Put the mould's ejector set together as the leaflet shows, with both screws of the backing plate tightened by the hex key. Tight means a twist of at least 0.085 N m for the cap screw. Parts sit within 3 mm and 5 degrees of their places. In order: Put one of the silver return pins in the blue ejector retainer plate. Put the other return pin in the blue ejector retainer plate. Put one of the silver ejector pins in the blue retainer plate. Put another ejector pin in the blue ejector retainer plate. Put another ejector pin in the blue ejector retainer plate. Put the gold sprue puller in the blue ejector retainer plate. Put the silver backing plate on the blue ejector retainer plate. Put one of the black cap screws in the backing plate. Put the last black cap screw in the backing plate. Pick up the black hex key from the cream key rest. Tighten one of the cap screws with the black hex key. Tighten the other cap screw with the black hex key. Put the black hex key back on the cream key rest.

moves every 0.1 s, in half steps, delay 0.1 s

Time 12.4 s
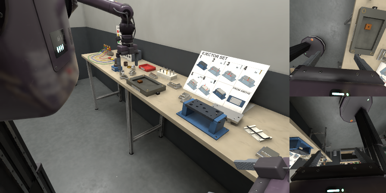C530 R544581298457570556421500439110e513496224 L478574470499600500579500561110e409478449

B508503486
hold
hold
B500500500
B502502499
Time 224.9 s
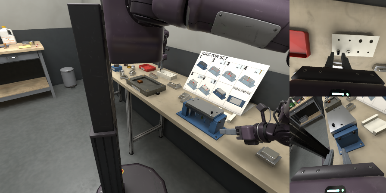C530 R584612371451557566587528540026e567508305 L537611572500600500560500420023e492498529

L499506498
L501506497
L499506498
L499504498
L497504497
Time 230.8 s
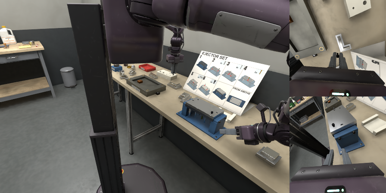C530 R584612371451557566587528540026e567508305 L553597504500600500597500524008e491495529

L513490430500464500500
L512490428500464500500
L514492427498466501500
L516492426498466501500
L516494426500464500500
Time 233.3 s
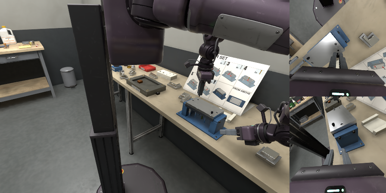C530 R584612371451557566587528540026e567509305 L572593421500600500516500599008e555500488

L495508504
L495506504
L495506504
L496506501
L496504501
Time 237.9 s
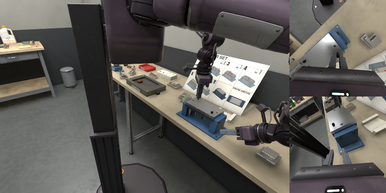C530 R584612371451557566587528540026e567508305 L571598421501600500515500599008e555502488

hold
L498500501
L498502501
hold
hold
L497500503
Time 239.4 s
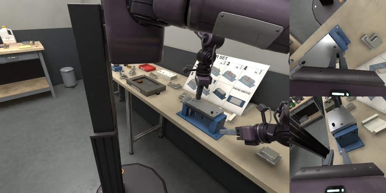C530 R584612371451557566587528540026e567508305 L571600421501600500515500599008e555503488

L496502501
L497502503
L499502503
L499502503
L498502501
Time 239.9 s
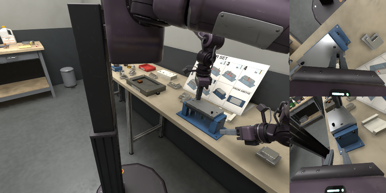C530 R584612371451557566587528540026e567508305 L571601421501600500515500599008e555503488

L497502503
hold
L497500503
hold
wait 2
L499500503501508502500
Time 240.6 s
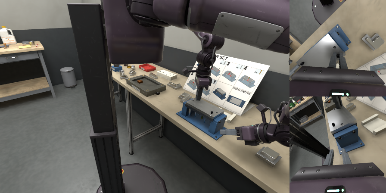C530 R584612371451557566587528540026e567508305 L571601421501600500515500599008e555503488

L499502503501516502500
L499502503500524500500
L499502503499532498500
L499502503499536498500
L497502503500540500500
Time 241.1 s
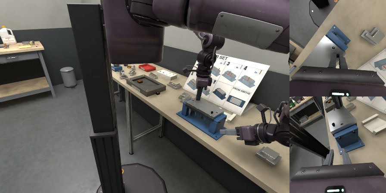C530 R584612371451557566587528540026e567508305 L571601421500600500533500595008e555503487

L497504503500556500500e507484489
L497504503500572500500
L497504503500580500500
L497504503500582500500
L497504503500582500500e509478482
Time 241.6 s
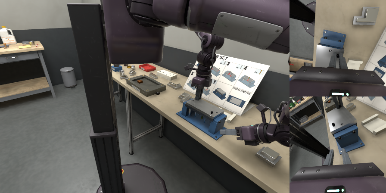C530 R584612371451557566587528541026e567508305 L571601421500600500579500562008e556498486

L497504503502582499500
L496504501502582499500
L496504501500582500500
L496504501500582500500e507478483
L496504501500582500500
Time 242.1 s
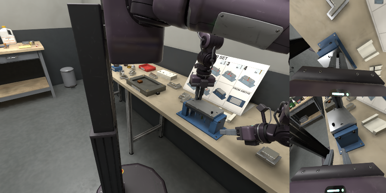C530 R584612371451557566587528541026e567508305 L571601422500600500599500489008e558492483

L496504501500582500500
L494504502500582500500
L494504502500582500500
L494504502500582500500e501496497
L494502502500582500500
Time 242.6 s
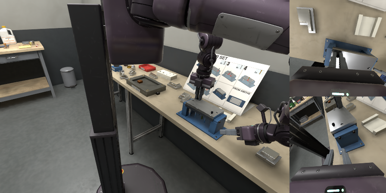C530 R584612371451557566587528540026e567508305 L571601422500600500563500422008e559486479

L494502502500582500500e501504497
L494502502500582500500
L495502504500582500500e501504497
L495502504500582500500e501506497
L495502504500582500500e501500497
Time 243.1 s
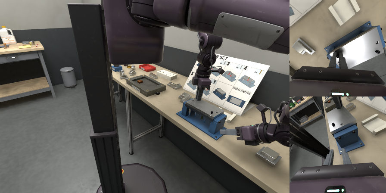C530 R584612371451557566587528540026e567508305 L572601421501600500490500400008e559485479

L495502504500582500500e500506500
L495502504501582502500
L495504504501582502500e501506497
L495504504502582499500
L495504504500582500500e501510502
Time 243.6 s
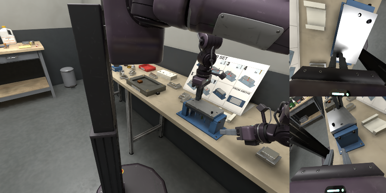C530 R584612371451557566587528541026e567508305 L572601421500600500423500436008e559485479

L495504504500582500500
L495504504500582500500e501504497
L496504506502582499500e501510502
L496504506500580500500
L495504504501582502500e501504497
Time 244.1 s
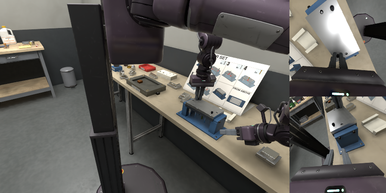C530 R584612371451557566587528540026e567508305 L571601421501600499400501508008e559486479

L495504504502582499500
L495504504502578499500
L495502504500566500500
L495502504501550502500
L495502504503528501500
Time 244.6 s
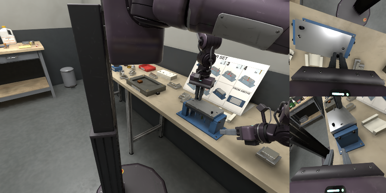C530 R584612371451557566587528540026e567508305 L571601421500600499431501572008e559483477

L495502504500510500500
hold
hold
hold
hold
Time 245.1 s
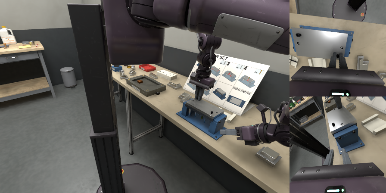C530 R584612371451557566587528540026e567508305 L571601421500600499440501580008e559482476

L495500504
L495498504
hold
L497496503
hold
L495496504
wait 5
L495496504502500499517
hold
L495496504500500500500
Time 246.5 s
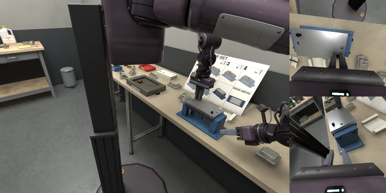C530 R584612371451557566587528540026e567508305 L571601421500600500441500580008e559482476

hold
hold
hold
hold
hold
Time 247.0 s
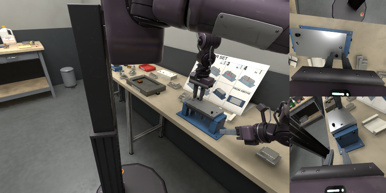C530 R584612371451557566587528541026e567508305 L571601422500600500441500580025e559481476

hold
hold
hold
R503494501497500499496 L499494503
R508488499495500498500 L499488503
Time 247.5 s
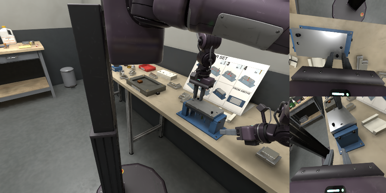C530 R584612371451557566587528540026e567508305 L571601421500600500441500580025e559481476

R512484498494500494500 L498480501
R516482497491500493500 L496474501500498500500
R518478496488500491500 L497470503500486500500
R518480496488500491500 L499468504500472500500
R519484500488500491500 L500468506500466500500
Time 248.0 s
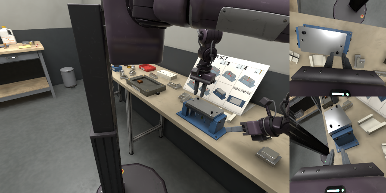C530 R589607370455565561589526538022e568503304 L571595421500600500435500576025e558478478

R520488502487500492500 L501470508500464500500
R521490505487500492500 L501472508500464500500
R522492507488500491500 L501476510500464500500
R523496511488502491500 L503480508500464500500
R523500511488502491500 L502482506500464500500
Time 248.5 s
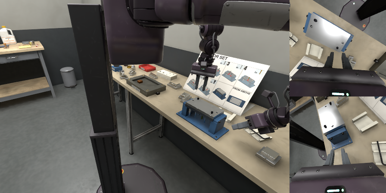C530 R596605370461575553591523535022e569498306 L572587423500600500413500549025e556476482

R523500511488500489500e512502521 L500484506500464500500
R521502512488500489500e512504521 L501484508500464500500
R517502513488500491500e513500525 L501484508500464500500
R517502513488500491500e509500524 L498484507500464500500
R519502512488500491500 L498484507500464500500
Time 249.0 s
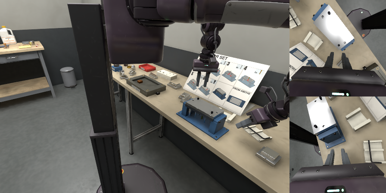C530 R602606373468584544593519532022e572497311 L573583425500600500401500516025e554475486

R519502512487502492500 L498484507500464500500
R521502512487502492500 L500484506500464500500
R519502512488500491500 L501486508500464500500
R519502512488500489500 L501484508500464500500
R519502512488500489500 L501484508500464500500
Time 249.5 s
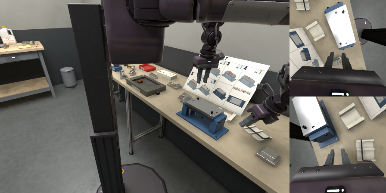C530 R608607377475591534594515530022e574496317 L574579427500600500402500481025e553476489

R519502512488500491500e509510531 L500484506500464500500
R521502512488500491500e507512531 L500484506500464500500
R519504512488500491500e508508535 L500484506500464500500
R519504512488502491500 L499484504500466500500
R520504510488502491500 L499484504500466500500
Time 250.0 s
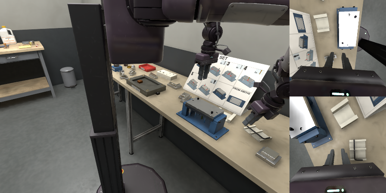C530 R615608380483596524595510528022e577497324 L574575428500600499414499448025e551476492

R519502510488500491500 L500484506500464500500
R519500510486500490500 L500484506500464500500
R519500510486500490500 L500484506502464499500e497484499
R520500510488500491500 L500484506502464499500e496474495
R520502508488500491500e503514537 L499484504500464500500e496482499
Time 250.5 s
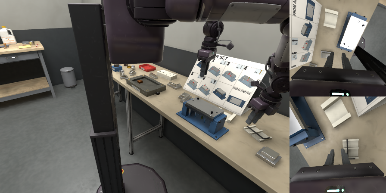C530 R621609383491599512596506527022e578496333 L575570430500600500437500422025e550474493

R520504510490500491500e502524535 L499484504500464500500
R519506512491500493500 L499484504500464500500
R515512512492502494500 L500484506500464500500e494484500
R512514511492502494500 L502484506500464500500e493476498
R506516506494500496500 L501482504500464500500e496488499
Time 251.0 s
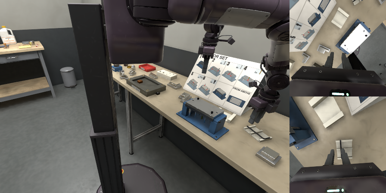C530 R627612386497600503597502525022e579500342 L576566432500600500468500405025e548470494

R505516502496500495500 L501482504500464500500e497498503
R503516501 L501484504500464500500
R500514500 L499484504500464500500
R498514501e493526517 L499484504500464500500e493484498
R500512500e493528517 L499484503500466500500e492474494
